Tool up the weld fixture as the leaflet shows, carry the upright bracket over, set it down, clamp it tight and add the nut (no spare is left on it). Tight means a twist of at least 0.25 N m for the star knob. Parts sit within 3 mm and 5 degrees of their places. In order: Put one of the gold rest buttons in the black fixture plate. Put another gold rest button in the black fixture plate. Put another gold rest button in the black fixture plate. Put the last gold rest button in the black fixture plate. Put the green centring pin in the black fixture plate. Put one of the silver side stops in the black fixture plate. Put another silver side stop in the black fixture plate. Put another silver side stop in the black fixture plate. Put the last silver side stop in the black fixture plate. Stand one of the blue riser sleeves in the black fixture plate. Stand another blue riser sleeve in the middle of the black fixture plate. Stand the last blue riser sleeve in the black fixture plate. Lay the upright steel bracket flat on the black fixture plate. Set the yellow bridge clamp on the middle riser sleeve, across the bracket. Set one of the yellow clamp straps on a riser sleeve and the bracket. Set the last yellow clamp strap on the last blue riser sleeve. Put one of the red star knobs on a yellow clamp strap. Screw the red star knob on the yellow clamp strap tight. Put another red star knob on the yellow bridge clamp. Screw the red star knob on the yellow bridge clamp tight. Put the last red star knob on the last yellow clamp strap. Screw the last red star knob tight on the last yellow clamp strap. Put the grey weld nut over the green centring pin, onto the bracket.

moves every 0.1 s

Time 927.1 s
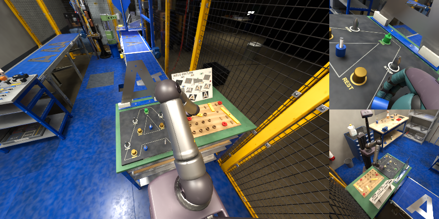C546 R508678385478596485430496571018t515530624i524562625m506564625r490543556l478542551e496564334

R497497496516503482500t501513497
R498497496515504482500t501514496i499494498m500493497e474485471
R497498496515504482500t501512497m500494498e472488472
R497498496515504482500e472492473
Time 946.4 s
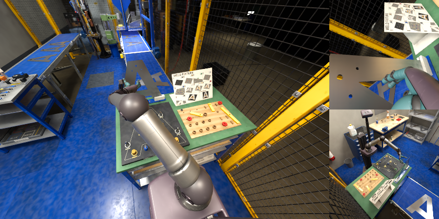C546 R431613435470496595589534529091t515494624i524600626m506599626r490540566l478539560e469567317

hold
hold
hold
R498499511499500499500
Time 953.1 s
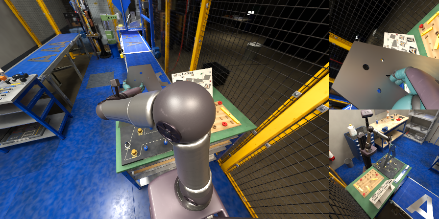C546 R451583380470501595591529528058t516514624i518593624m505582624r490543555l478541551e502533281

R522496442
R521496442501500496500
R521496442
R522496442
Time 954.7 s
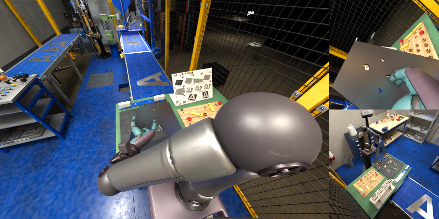C546 R470594327470500595592528529058t516514624i517593624m505582624r490543555l478541551e524530270

Rt502528495i505479501
hold
hold
R501502502
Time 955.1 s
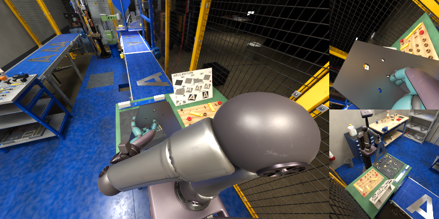C546 R470594327470500595592528529058t516514624i517593624m505582624r490543555l478541551e523530270

R501507506
R501510509
R502510509500500497500
R502506506
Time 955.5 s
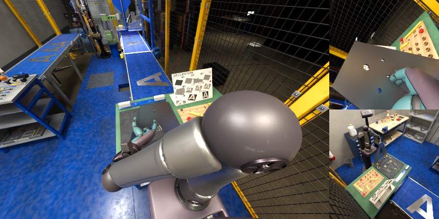C546 R470598329470500595592528528058t516514624i517593624m505582624r490543555l478541551e520530271

Rt501527496m501490499
hold
R502497499
hold
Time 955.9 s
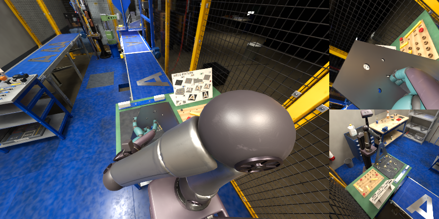C546 R470599330470500595592528529059t516514624i517593624m505582624r490543555l478541551e519530272

hold
hold
R499496505
R497496510
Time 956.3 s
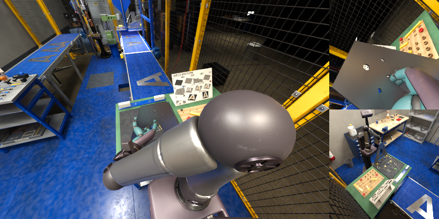C546 R469599331470500595592528528059t516514624i517593624m505582624r490543555l478541551e518530272

R495497516498500496500
R495498520496500495500
R494498524493500495500t501528495m501489498
R493498527490500494500
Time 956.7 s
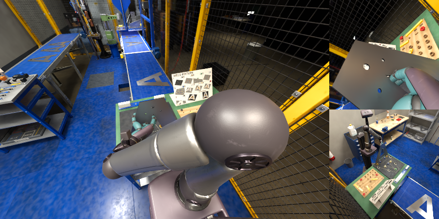C546 R467600338470505595592528527058t516514624i518593624m505582624r490543555l478541551e517531272

R492499531488500493500
R490501534486500493500
R488504539485500492500
R487506543483500491500
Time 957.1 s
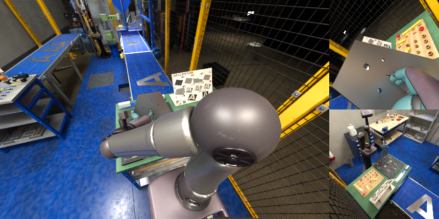C546 R463602350471522593593528522058t516514624i518593624m505582624r490543555l478541551e516531273

R486510546482500491500
R485513546481499491500
R485517545481499490500e470506518
R485519544481499490500e467508521
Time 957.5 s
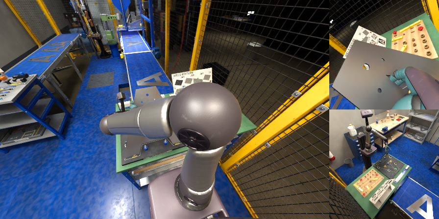C546 R458609365473543586595525517058t516514624i518593624m505582624r490543555l478541551e509532278

R485522543481499490500e465510525
R486524541481499491500e466513529
R487527540481499491500t501527496e467515533
R488529538481499491500e468518536
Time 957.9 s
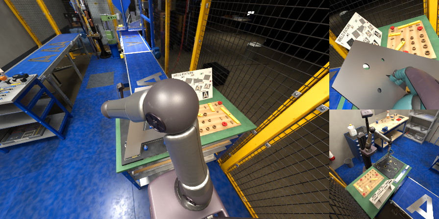C546 R453619378477562575597521512059t516514624i518593624m506582624r490543555l478541551e498536287

R489531536481499491500e469521539
R489533535481499491500e470525541
R490535533481499491500e472528543
R491537532481499491500e474532544
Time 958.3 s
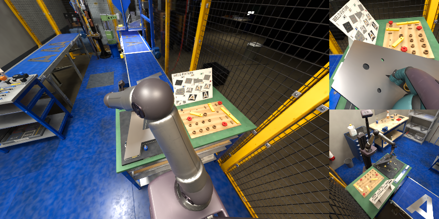C546 R450632389482578560598516508059t517514624i519593624m506582624r490543555l478541551e488543300

R492538529481499491500e476535544
R493540527481499491500e478539544
R494542524481499492500e480542543
R494543522481499492500e481546542
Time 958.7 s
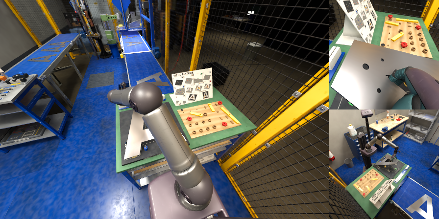C546 R447647397488590541599511505059t517513624i519592624m506581624r490543555l478541551e481555315

R495544519481499492500e482550541
R496544517481499492500e483553537
R497540513483499493500e486551532
R498532510486499494500e488544523
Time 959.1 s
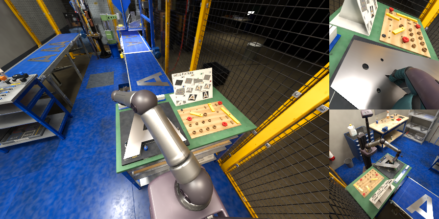C546 R446663402494597521600505503059t517513624i520592624m506581624r490543555l478541551e476571327

R499519505e492530514
Re496515506
hold
hold
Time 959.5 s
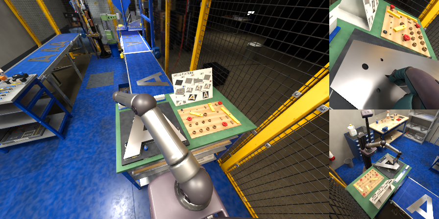C546 R445667403496599516600504503059t518513624i520592624m506581624r490543555l478541551e474578331

R501495499500499498500
Rt500530495
hold
hold
R500504499497499497500
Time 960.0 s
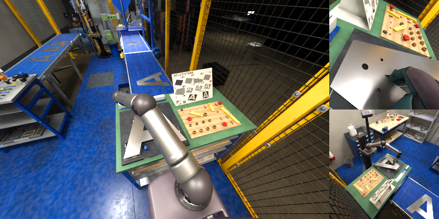C546 R445667403496599516600503503059t518513624i520592624m506581624r490543555l478541551e474579332

R499514500494499496500
R499520500492499496500e500531515
R499520500492499496500e500531514
R501516500493499496500e499527510
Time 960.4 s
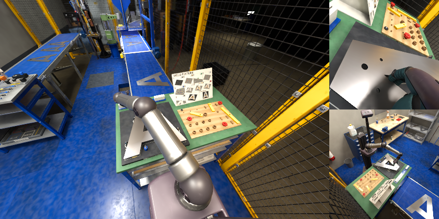C546 R445674403499600508600501502059t518513624i521592624m506581624r490543555l478541551e474587336

R501513499494500497500e496524506
R501511499495500497500e496522503
R501510499495499497500e497520502
Ri499481501m500490499e498515501
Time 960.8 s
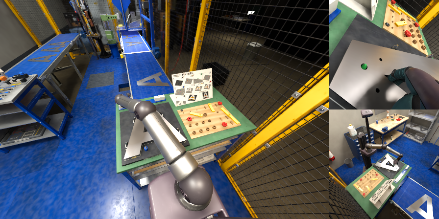C546 R445680403501600502600499502059t518513624i522592624m507581624r490543555l478541551e473596338

R502501499e499509499
R502498499e500504498
Rt499531494i500479500m500489498e500502498
hold
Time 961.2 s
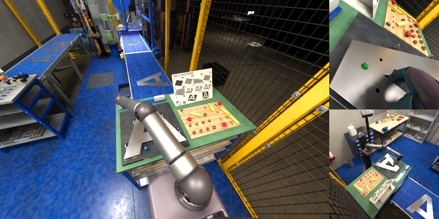C546 R445681403502600500600498503059t518513624i521592625m507582624r490543555l478541551e472597339

Rt499532494m500488498
R501501498500500502500t499517498i500490501m500494499
R501501497t500501500i500501500m500500501
R501500496t500498500i500502500m500502500
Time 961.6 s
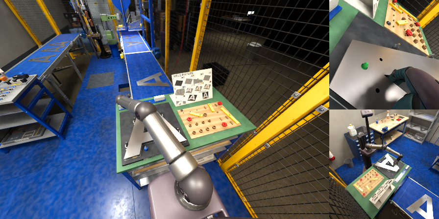C546 R445682403500600500600500502060t518513624i521592624m507582624r490543555l478541551e473597339

R500499495500499500500t500496500i500504500m500504500
R500499493t499492501i500507501m500510501r500499502l500499501
R500498491t497488501i501508501m499514501l501497503
R501496490t497490500i502505500m499514500r500500505l500499504
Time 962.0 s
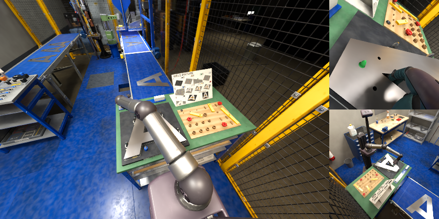C546 R445681401500600500600500503080t518502625i521603625m507592625r490542557l478540552e473595339

R501493491t497496500i503500500m499509500r500499504l501499503
R501486493m500500501r500499507l501500506
R500477496i502499500m500496500r500499505
R500471498i501500500r500499504
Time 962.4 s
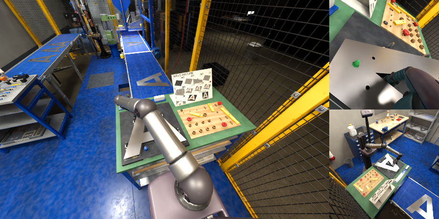C546 R445678399500600500600500503086t515498625i524601626m506597625r490541564l479539558e474590337

R501469499m500498500
R501475499i499499499r500500501
R502484499i499496499
Ri499498499
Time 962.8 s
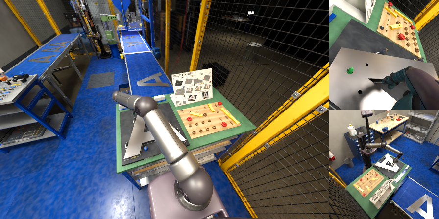C546 R445670399500600500600500503084t515498625i524598627m506596625r490540566l479539559e475586337

hold
Ri500499499
hold
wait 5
R505484500
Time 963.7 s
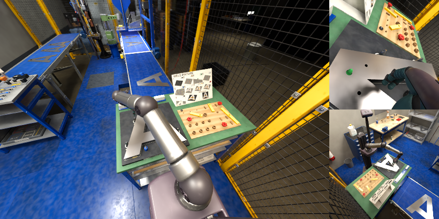C546 R445669399500600500600500503082t515498625i524595625m506596625r490540566l479539559e475586336

R511470500t500505500i500493500m500494500
R528464501500499500500t500511500i500487500m500488500e518467494
R547469502500497500500t500511500i500487500m500488500e528458493
R562480503500496500500t500510500i500487500m500488500
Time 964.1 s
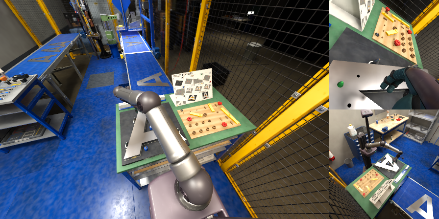C546 R452660400500600500600500504062t515507625i524583625m506585625r490540566l479539559e480577335

R571488504500496500500t500510500i500495500m500495500
R574495504500496500500t500509500i500495500m500495500
R575497504500496500500t500501499i500498500m500497499
R575498503500496500500t501513498i499490499m500489498r500500498l500500499e536474493
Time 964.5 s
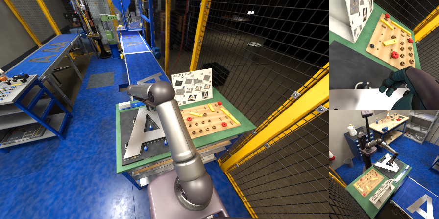C546 R474657401500600501600500509045t515517625i524576625m506577625r490540566l479539559e494564333

R575498503500496500500t500504499i500498500m500498499r500500499l500500501e534476492
R575497503500496500500t501517497i500493499m500493499r500500498l500500498e533479492
R575497504500496500500t499495501i501504501m500503501r500500501l500500501e533482492
R575498504500496500500e532485493
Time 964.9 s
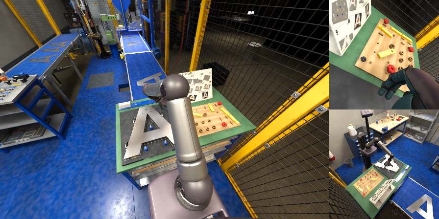C546 R498657403500600500599500514028t516528623i523570625m506571624r490540564l479539558e505556330

R575498504500496500500
R575498503500496500500i500502500
R575498504500496499500
R574498504500496499500
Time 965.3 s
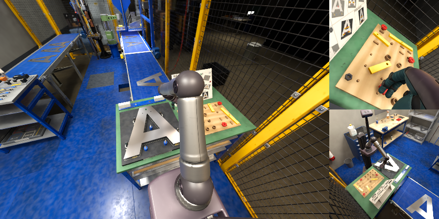C546 R523657404500600500598500518041t514519624i524575626m506575625r490540566l478539560e515552328

R574498504500496500500
R575498503500496500500
R575498503500496500500e527498497
R575498503501496500500
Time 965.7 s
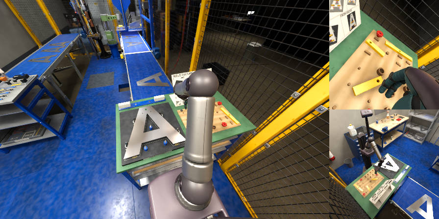C546 R547656406500600499597500523041t514519624i524575626m506575625r490540566l478539560e525551327

R574497504501496500500
R574497504501496499500
R574498504500496499500
R574499503500496500500
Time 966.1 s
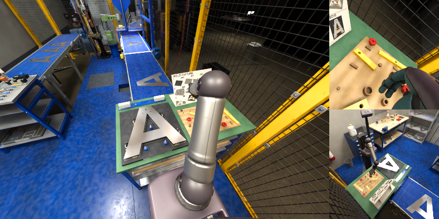C546 R571656408500600500596500527041t514519624i524575626m506575625r490540566l478539560e535552326

R574498503500496500500
R574498503501496500500e535513501
R574498503501496500500e535515501
R574497504501496499500
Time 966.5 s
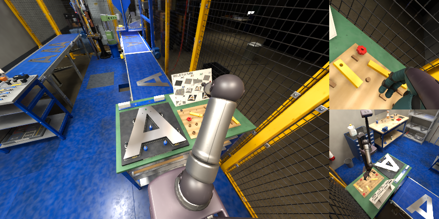C546 R595655409499600500595501532041t514519624i524575626m506575625r490540566l478539560e547556326

R574497504501496499500
R574498504501496499500
R573500503501496500500
R571507503500496500500
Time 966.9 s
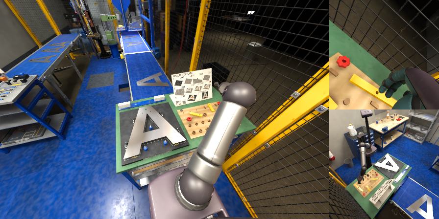C546 R619655411500600500593500536041t514519624i524575626m506575625r490540566l478539560e561563326

R565516502500496500500
R550531501e530539508
R534541500e520537511
R518544500501499499500
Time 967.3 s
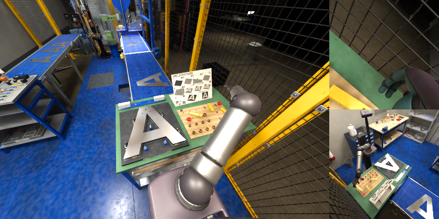C546 R637664412499600499592501539041t514519624i524575626m506575625r490540566l478539560e572576328

R507539500
R502526499
hold
hold
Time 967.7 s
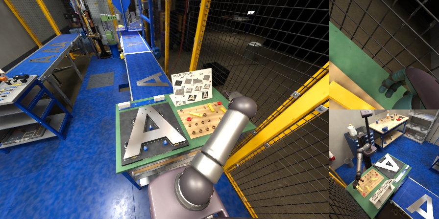C546 R639673412500600500592500540041t514519624i524575626m506575625r490540566l478539560e574582330

R499501499
hold
hold
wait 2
R498498498
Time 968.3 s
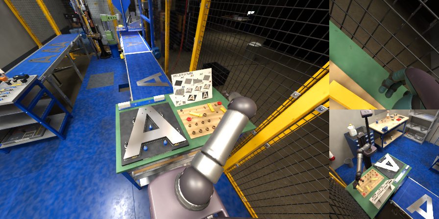C546 R639674412500600500592500540041t514519624i524575626m506575625r490540566l478539560e574582331

hold
hold
R498499499
hold
R499499499
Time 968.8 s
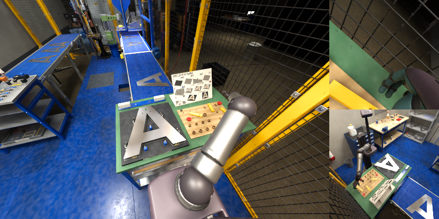C546 R639674412500600500592500540041t514519624i524575626m506575625r490540566l478539560e573582331

hold
Rt501504500i500498500m500499500
Rt501509498i499496499m500497499r500500498l500500498
R499504498t501504500i500498500m500499500r500500501l501500500
R499512498t500498500r500500501
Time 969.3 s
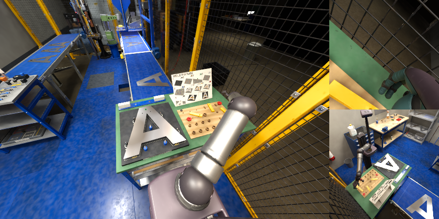C546 R639674412500600500592500540033t515525624i523572625m506573625r490540565l479539559e573582331

R499520498l500500501
R499522498
R499521498
R499520498
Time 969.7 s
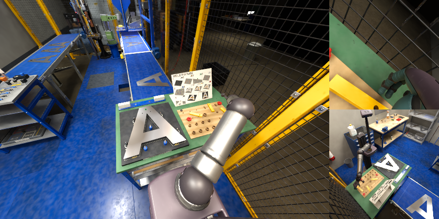C546 R639680412500600500592500540037t515521624i524573626m506573625r490540566l478539560e574586332

R499516499
hold
hold
Rt500498501
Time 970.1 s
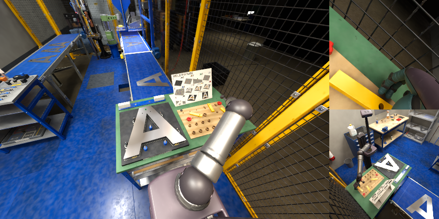C546 R639685412500600500592500540036t515522624i524572625m506573625r490540566l478539560e574588333

Rt500510500i500488500m500489500
Rt500511500
Rt500510500i500493500m500490500
Rt500498500i500498500m500498500
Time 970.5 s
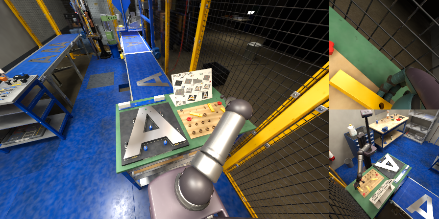C546 R639685412500600500592500540023t515527625i524564626m506564626r490540566l478539560e574588333

Rt502515495i498491497m500494497r500500499l501500499
Rt503528489i497484494m500488494r500500497l501500497
Rt505538483i497480492m499484492
Rt505540482i497480492m499483492r500500497l501500497
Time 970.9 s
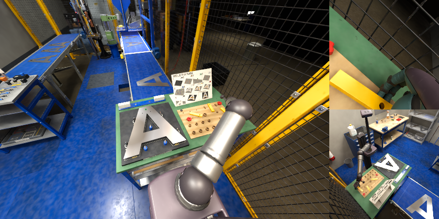C546 R639685412500600500592500540021t515528624i523563625m506563625r490540564l479539558e574588333

Rt505540481i497479491m499482491r500500497l501500497
Rt505539482i497479492r500500497
Rt505537483i497480492m499483492r500500497l500500498
Rt504535485i497481493m499484493r500500497l500500498
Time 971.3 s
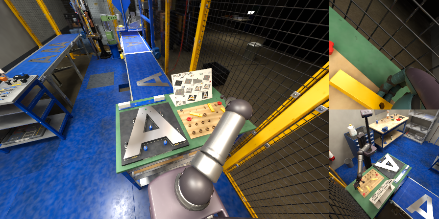C546 R639685412500600500592500540020t515528624i524563625m506563625r490540560l479539554e574588333

Rt504533487i497482494m500485494l500500498
Rt504531488i498483494m500486494r500501498l500501498
R499499498t504529489i498484495m500487495
R499489498t503526491i498486495m499489495r500501498l500501499
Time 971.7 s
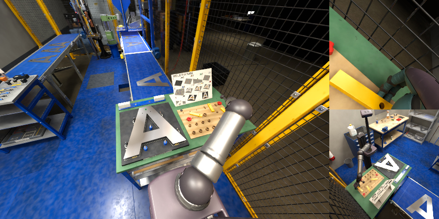C546 R638685412500600500592500540020t515528624i524563626m506563625r490541557l479540552e574588333

R499476498t503524492i498487496m500490496r499501499l500501499e496486496
R500456498
R498440498m500489495r500502499l500501499
R488432496500497500500t503526491i498486495m499488495
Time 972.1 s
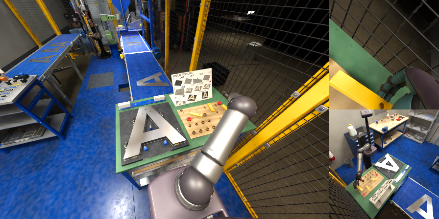C546 R638672411500600500592500540021t515528624i524563626m507564625r490542556l478542551e573581330

R474436493500494500500t503527490i498485494m499488494
R455452490500489500500t503528490m499487494e479450478
R441471486500486500500t504529489i498484494e474452479
R431486484499483501500t504531488m499486493e472456480
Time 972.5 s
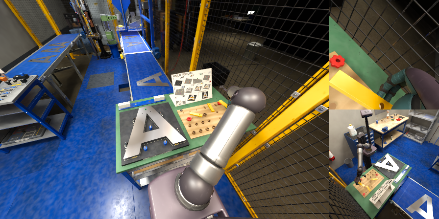C546 R624658409500600500586500551020t514528624i524563625m506563625r490543556l478542551e567566323

R428493483499482501500t504532487i497483494
R427496482499482501500
R427497482499482501500
R426497483499482501500
